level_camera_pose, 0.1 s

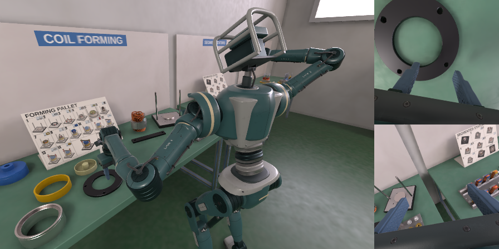R 345 155 1196, -44 47 77, 87 0 50, 110. L -317 546 610, -7 100 6, 67 0 75, 62. Base. Camera 599, 1 43 90, 100 -2 0
R586539549456547577587500550110 L421636402493600506567500575062 B500500500

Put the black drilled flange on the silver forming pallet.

L417636402494600506563500578062
